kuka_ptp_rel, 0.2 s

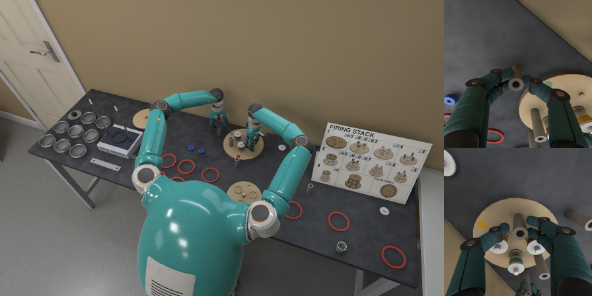R joints 126 44 -90 79 104 -82 -100, 575 -53 67, -3 0 -100, -94 35 3, 27, tips 0 -23 146, 12 22 146, -12 21 147. L joints 128 51 -103 68 -68 76 -21, 639 164 52, 0 0 -100, 49 -87 0, 13, tips 0 15 145, 12 -15 147, -12 -15 147. Torso joints 341. Base. Camera -323 -292 1200, 57 26 -78, 37 -93 -5

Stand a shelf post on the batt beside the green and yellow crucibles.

R: PTP_REL {A1 1.05, A2 0.41, A3 0.85, A4 -0.06, A5 0.66, A6 -1.54, A7 -0.07}
R: GRIP(28.1)
L: PTP_REL {A1 0.91, A2 0.36, A3 0.38, A4 0.09, A5 0.26, A6 1.14, A7 0.00}
L: GRIP(0.2)
